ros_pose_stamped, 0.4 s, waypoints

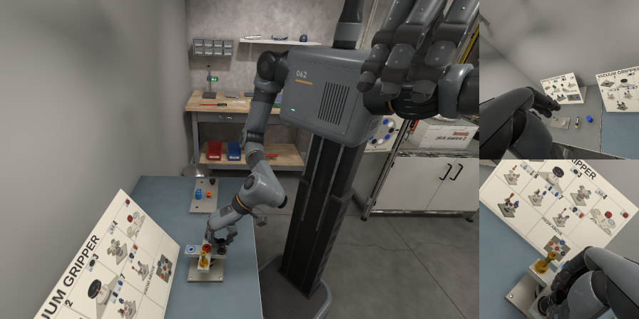R 447 -42 114, 0 1 -100, 82 -58 0, 16, tips 15 28 124, 25 62 124, 6 60 124, -14 43 57. L 434 257 659, 0 0 -100, -100 0 0, 96, tips 17 13 122, 29 -106 123, 6 -107 125, -18 -107 121. Base. Camera 743 333 700, -59 -62 -51, -74 67 4
right_pose: {position: {x: 0.4475, y: -0.0420, z: 0.1145}, orientation: {x: -0.888, y: -0.460, z: -0.005, w: 0.005}}
right_gripper: {position: 0.0165}
right_thumb: {thumb_x: 0.0149, thumb_y: 0.0281, thumb_z: 0.1236}
right_index: {index_x: 0.0249, index_y: 0.0618, index_z: 0.1242}
right_middle: {middle_x: 0.0056, middle_y: 0.0603, middle_z: 0.1240}
right_ring: {ring_x: -0.0135, ring_y: 0.0426, ring_z: 0.0567}
left_pose: {position: {x: 0.4337, y: 0.2570, z: 0.6594}, orientation: {x: -0.707, y: 0.707, z: 0.000, w: 0.000}}
left_gripper: {position: 0.0960}
left_thumb: {thumb_x: 0.0169, thumb_y: 0.0127, thumb_z: 0.1220}
left_index: {index_x: 0.0291, index_y: -0.1060, index_z: 0.1235}
left_middle: {middle_x: 0.0056, middle_y: -0.1069, middle_z: 0.1246}
left_ring: {ring_x: -0.0180, ring_y: -0.1070, ring_z: 0.1210}
base: {forward: 0.0000, left: 0.0000, turn_left: 0.000}

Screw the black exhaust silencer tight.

right_pose: {position: {x: 0.4491, y: -0.0407, z: 0.1151}, orientation: {x: -0.906, y: -0.423, z: -0.002, w: 0.001}}
right_gripper: {position: 0.0263}
right_thumb: {thumb_x: 0.0155, thumb_y: 0.0226, thumb_z: 0.1237}
right_index: {index_x: 0.0260, index_y: 0.0692, index_z: 0.1253}
right_middle: {middle_x: 0.0056, middle_y: 0.0680, middle_z: 0.1243}
right_ring: {ring_x: -0.0132, ring_y: 0.0412, ring_z: 0.0571}
left_pose: {position: {x: 0.4343, y: 0.2570, z: 0.6591}, orientation: {x: -0.707, y: 0.707, z: 0.000, w: 0.000}}
